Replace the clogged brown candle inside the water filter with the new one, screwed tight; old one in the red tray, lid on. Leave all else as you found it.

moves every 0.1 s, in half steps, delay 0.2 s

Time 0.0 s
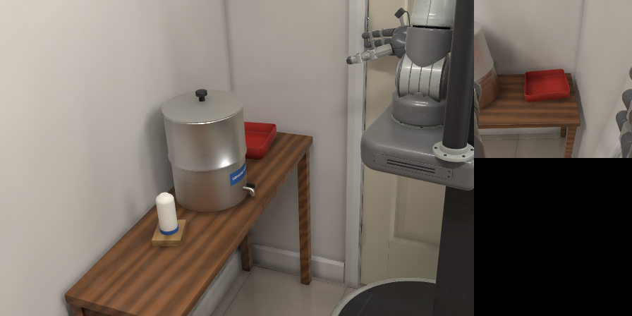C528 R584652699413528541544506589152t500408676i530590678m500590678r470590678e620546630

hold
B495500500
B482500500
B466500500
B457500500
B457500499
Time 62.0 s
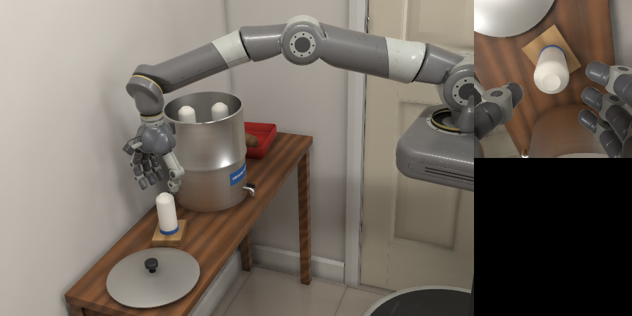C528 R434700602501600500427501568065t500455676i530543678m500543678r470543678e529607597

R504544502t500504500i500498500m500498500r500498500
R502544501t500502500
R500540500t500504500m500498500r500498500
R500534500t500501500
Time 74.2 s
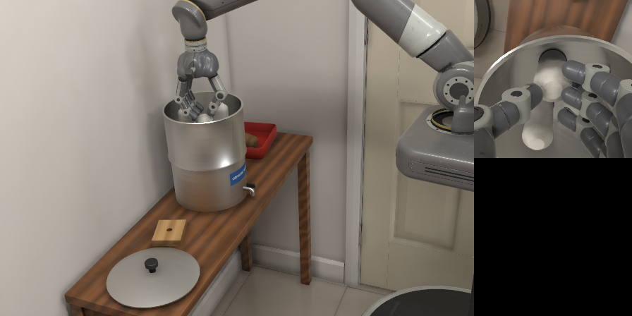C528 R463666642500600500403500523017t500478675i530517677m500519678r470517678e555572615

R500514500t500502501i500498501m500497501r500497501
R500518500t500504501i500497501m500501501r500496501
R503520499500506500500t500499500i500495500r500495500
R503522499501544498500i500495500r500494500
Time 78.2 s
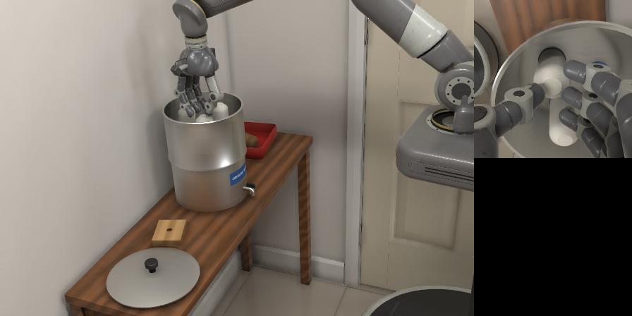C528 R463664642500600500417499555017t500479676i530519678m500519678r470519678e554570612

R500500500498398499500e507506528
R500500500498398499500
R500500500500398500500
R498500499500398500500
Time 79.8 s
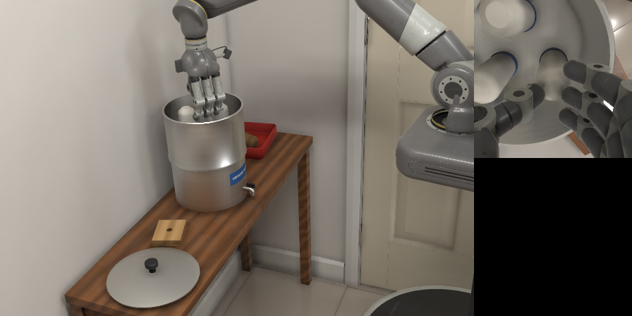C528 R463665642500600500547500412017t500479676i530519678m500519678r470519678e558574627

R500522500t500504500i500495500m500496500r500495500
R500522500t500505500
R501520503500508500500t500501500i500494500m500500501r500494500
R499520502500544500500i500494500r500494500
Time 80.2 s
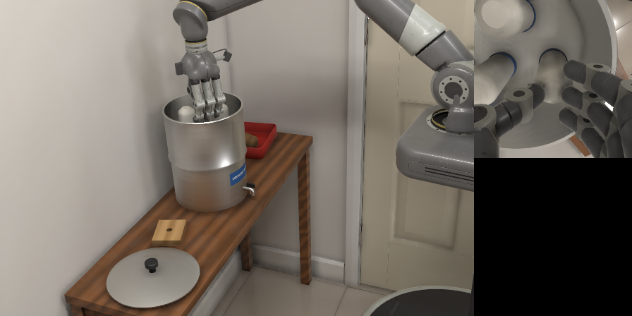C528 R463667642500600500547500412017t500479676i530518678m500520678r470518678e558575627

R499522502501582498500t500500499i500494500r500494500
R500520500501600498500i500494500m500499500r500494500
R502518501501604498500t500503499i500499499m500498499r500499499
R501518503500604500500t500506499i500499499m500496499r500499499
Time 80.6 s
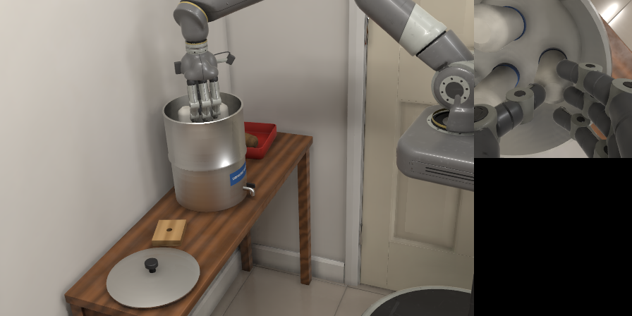C528 R463668642500600500516500401018t500480676i530511678m500522678r470511679e557574625

R500518500500604500500e494500489
R500516500501604498500
R500516500499604497500t500504499
R498518499498604499500
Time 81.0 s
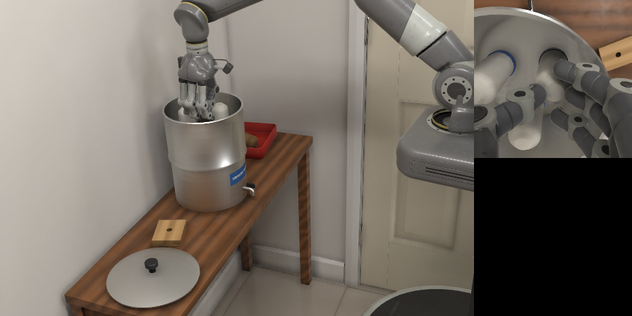C528 R463668642499600500441500419019t500481675i530509678m500523678r470508678e557573622

R498518499500604500500
R498516499501604498500
R497516501499604497500
R497516501498604499500
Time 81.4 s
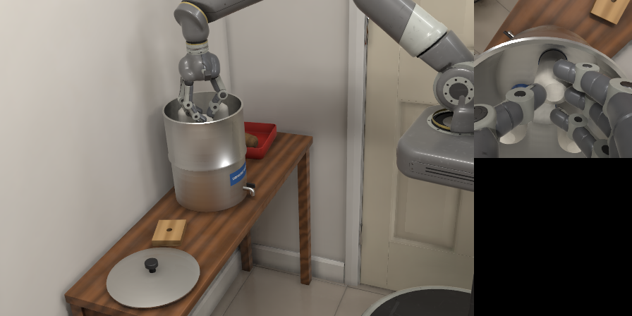C528 R463668642499600500401499486019t500481675i530509678m500523678r470508678e555572617

R499516502500604500500
R499516502501604498500
R499516502501604498500
R499516502500604500500
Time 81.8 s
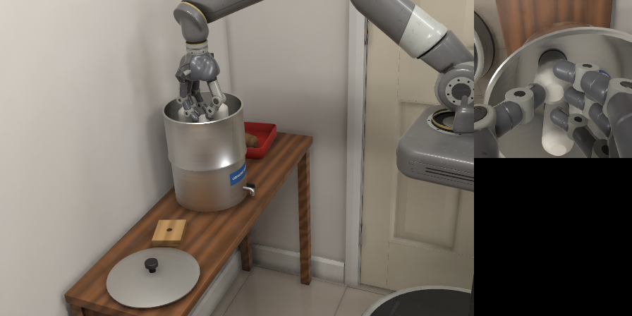C528 R463668642500600500420500561019t500480675i530509678m500522678r470508678e553572612

R499516502500602500500
R499516502500604500500
R499516502500606500500
R498516504499606497500
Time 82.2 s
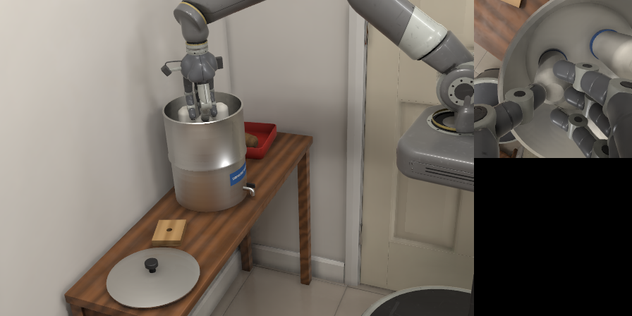C528 R463668641500600500487500599019t500480675i530509678m500522678r470508678e552572607

R498518504499608497500
R498518504500608500500
R501516503500608500500
R501518503500610500500
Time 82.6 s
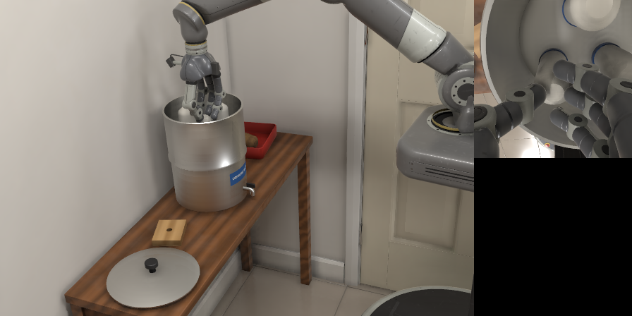C528 R463668641500600500563500578019t500480675i530509678m500523678r470508678e549573601

R501518503501610498500
R501518503501608498500
R501516503500606500500m500496499
R501506503500572500500t500502500m500498500
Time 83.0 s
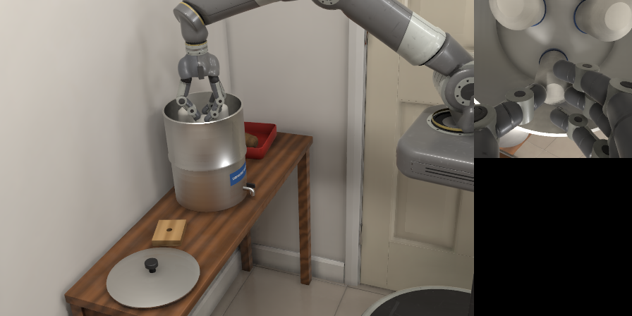C528 R463668641500600500600500506019t500481675i530509678m500523678r470508678e547575595

R501492503t500499500i500501500m500501500r500501500
R502484501500470500500t500498500i500502500m500502500r500502500
R502480501500420500500t500496500i500504500m500503500r500504500
R502486501500396500500t500493500i500514500m500506500r500515500
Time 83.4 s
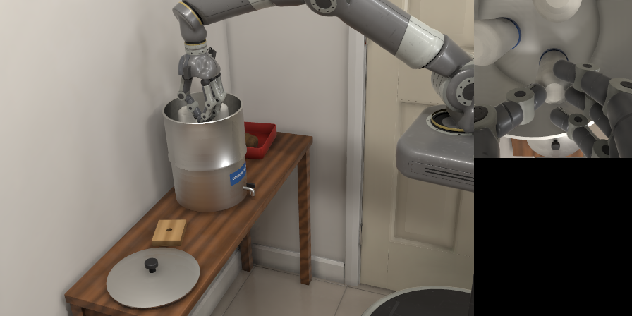C528 R463668642500600500590500456019t500481675i530509678m500523678r470508678e545577591

R500496500500392500500t500498500i500510500m500499500r500510500
R500500500500394500500t500502501i500505501m500494500r500505501
R500498500500394500500m500492500
R500498500498392499500
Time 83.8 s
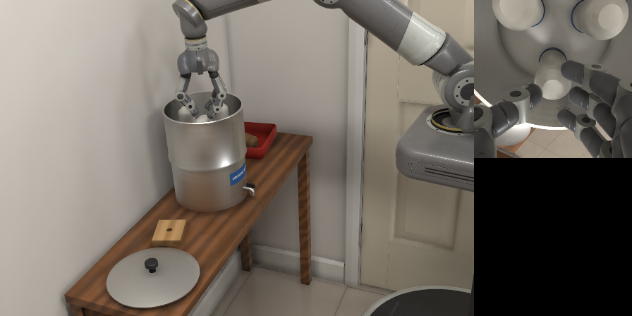C528 R463665642500600500597500525028t500476675i530519678m500527678r470519678e548573596

R500500500498392499500t500501500
R500500500500394500500
R502500501499396502500
R500500500499398502500
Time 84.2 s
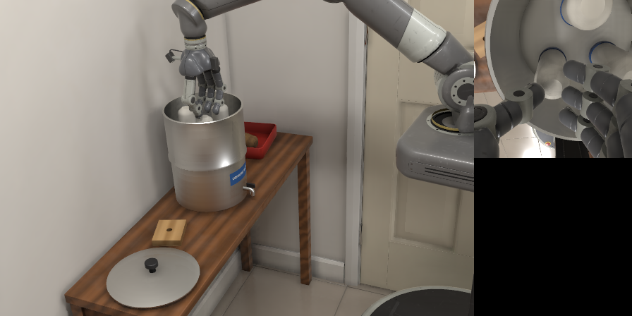C528 R463665642501600500546500589018t500479676i530519678m500520678r470519679e550572602

R500500500500400500500
R500500500501398498500
R500500500500398500500
R502502501498398499500
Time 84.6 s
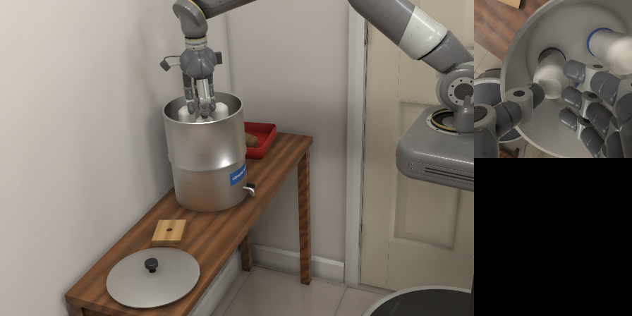C528 R463665642500600500469500595017t500479676i530519678m500519678r470519679e552571607

R502500501498398499500
R500500500500398500500
R500500500500398500500
R500500500500398500500
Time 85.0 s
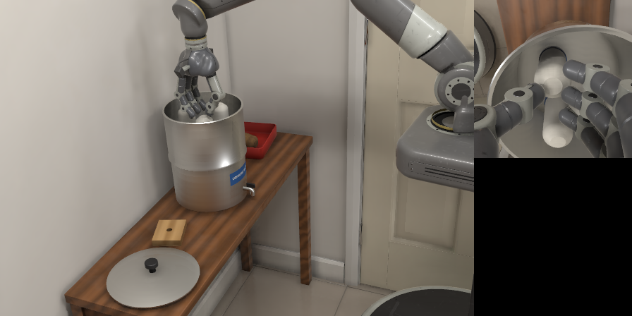C528 R463665642500600500411500545017t500479676i530519678m500519678r470519679e554571612

R500500500500398500500
R500500500500398500500
R500500500500398500500e507506528
R500500500500398500500
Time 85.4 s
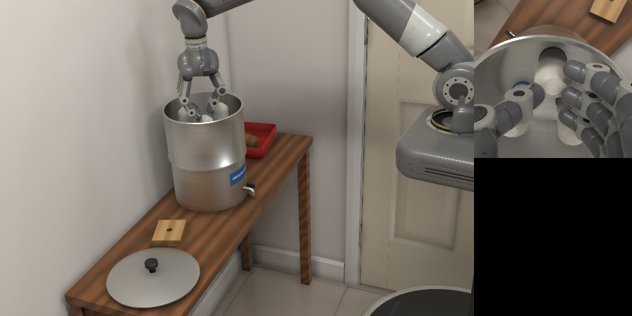C528 R463665642500600500405500468017t500479676i530519678m500519678r470519679e556571617

R500500500500398500500
R500500500500398500500
R500500500500398500500
R502504501500398500500
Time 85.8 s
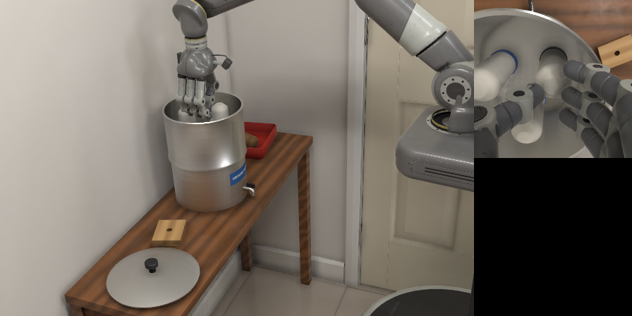C528 R463665642500600500457500410017t500479676i530519678m500519678r470519679e557572622

R502506501500400500500
R500506500500426500500
R500502500500468500500
hold
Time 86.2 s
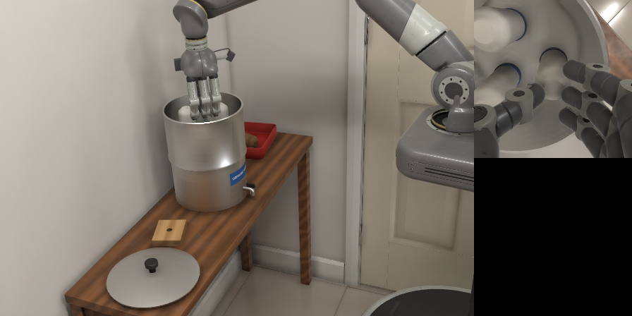C528 R463665642500600500533500406017t500479676i530519678m500519678r470519679e558574626

R500500500500500500500
hold
hold
R500508500
R500518500t500501500i500498500m500499500r500498500
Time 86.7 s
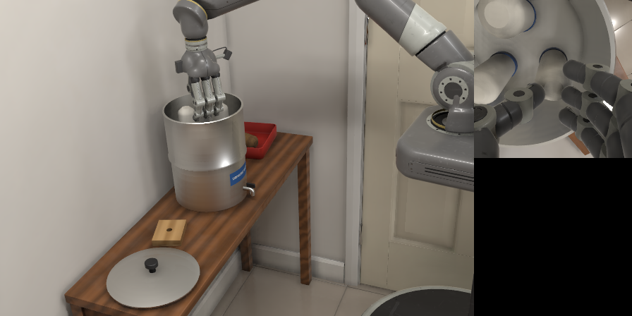C528 R463666642500600500547500412017t500479676i530519678m500519678r470519679e558574627

R500522500t500505500i500494500m500495500r500494500
R500520500m500499500
R499522502501528498500t500500499i500494499r500494499
R499522502501570498500t500500499i500494499r500494499
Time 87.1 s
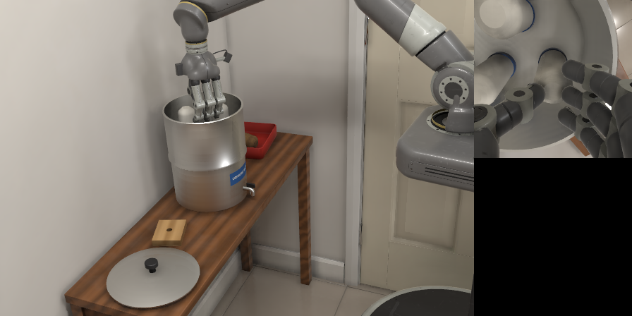C528 R463668642500600500547500411017t500479676i530517679m500520678r470517679e558575627

R500520500501596498500i500494500m500501501r500494500
R501518503500602500500
R501518503500604500500t500504499i500500499m500498500r500500499
R500518500501604498500t500504499i500501499r500501499
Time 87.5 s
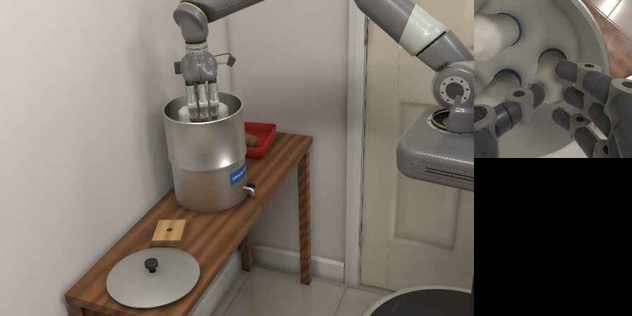C528 R463668642500600500504500400019t500479675i530509678m500521678r470509678e557574625

R500518500501604498500m500496499
R500518500501604498500
R500516500499604497500
R500516500499604497500
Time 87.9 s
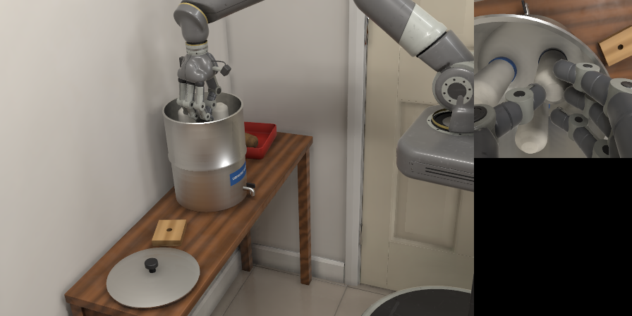C528 R463668642499600500432500427019t500480675i530509677m500522678r470509677e556573620

R499516502501604498500
R499516502500604500500
R499516502500604500500
R499516502501604498500
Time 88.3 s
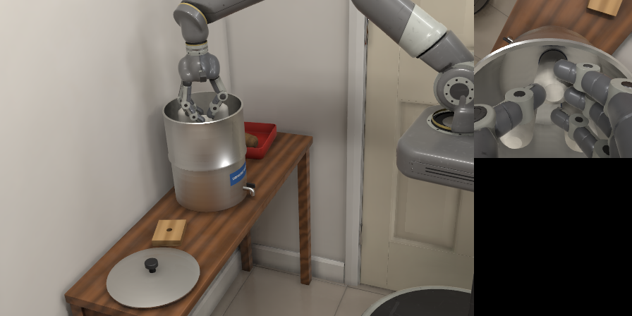C528 R463668642500600500400500498019t500480675i530509677m500522677r470509677e554572615

R497516501501604498500
R499516502500602500500
R499516502500604500500
R499516502498604499500
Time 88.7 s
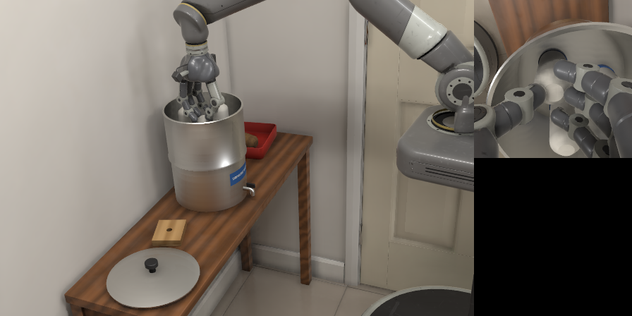C528 R463668642500600501428500570019t500480675i530509677m500522677r470509677e552572610

R499516502498604499500e489506486
R499516502501604498500e490506484
R499516502501606498500e488508479
R499516502500608500500e487508476
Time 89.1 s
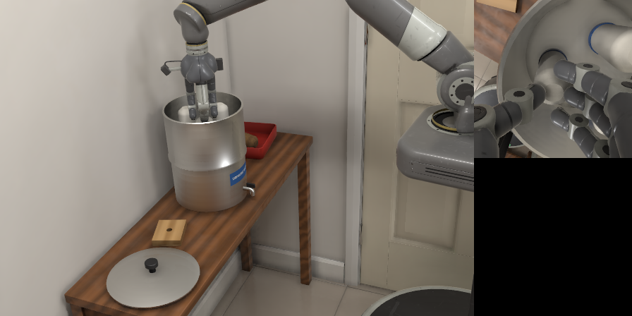C528 R463668641500600500499500600019t500480675i530509677m500522677r470509677e551572606

R500516504500608500500e486510474
R500516504500608500500
R501516503500610500500
R501516503500610500500
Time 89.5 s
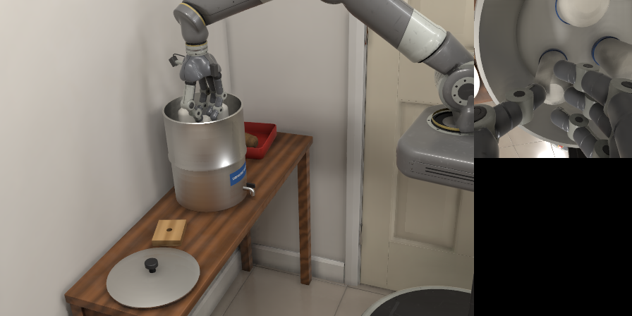C528 R463669641500600500572500570019t500480675i530509677m500522677r470509677e549573600

R501516503499610497500
R501516503499608497500
R501510503500588500500t500502500m500498500
R501498503500546500500t500500501m500499500
